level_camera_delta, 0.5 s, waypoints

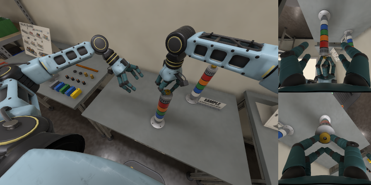R 125 367 319, 1 100 1, -94 1 -35, 21, tips 18 -18 131, 19 20 131, -19 6 127, -19 -6 127. L -20 372 365, 65 72 -26, 37 0 93, 80, tips 19 48 131, 19 -48 131, -19 -48 131, -19 48 131. Base. Camera 708, 0 78 63, 100 0 0

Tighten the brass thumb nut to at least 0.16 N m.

R513500499500583500485t501512496i500480492m500495498r500505498 L500500500500500500501i500500500m500500500r500500500 B500500500
